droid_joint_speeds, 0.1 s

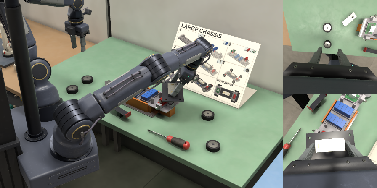R joints -4 70 22 35 -17 102 -127, 577 -59 119, -42 27 -87, 53 85 0, 91. L joints 1 -8 -9 115 -22 71 19, 310 329 218, 0 0 -100, 37 -93 0, 48. Torso joints 530. Base. Camera -327 -1349 1101, 42 73 -54, 86 -51 -1

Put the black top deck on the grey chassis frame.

[-0.56, 0.17, 0.05, -0.03, -0.36, 0.38, -0.91, 0.26, 0.00, 0.00, 0.00, 0.00, 0.00, 0.00, 0.00, 0.56, 0.001, 0.000, 0.000, 0.00]
